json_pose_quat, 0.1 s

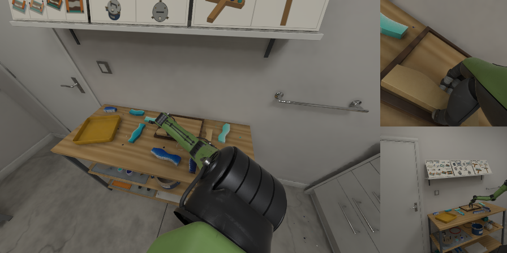R 526 -490 884, -2 8 -100, 27 -96 -9, 33, tips 16 22 124, 24 70 125, 5 69 125, -11 43 55. Base. Head -57 46. Camera 94 -69 1554, 38 -59 -72, -84 -54 0
{"arm": {"position": [0.526, -0.490, 0.884], "rotation": [0.043, -0.989, -0.139, 0.006], "gripper": 0.033, "thumb": [0.016, 0.022, 0.124], "index": [0.024, 0.070, 0.125], "middle": [0.005, 0.069, 0.125], "ring": [-0.011, 0.043, 0.055]}, "base": [0.000, 0.000, 0.000], "head": [-1.000, 0.801]}

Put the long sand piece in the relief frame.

{"arm": {"position": [0.527, -0.489, 0.882], "rotation": [0.044, -0.989, -0.143, 0.007], "gripper": 0.018, "thumb": [0.018, 0.050, 0.115], "index": [0.022, 0.056, 0.121], "middle": [0.005, 0.055, 0.119]}}
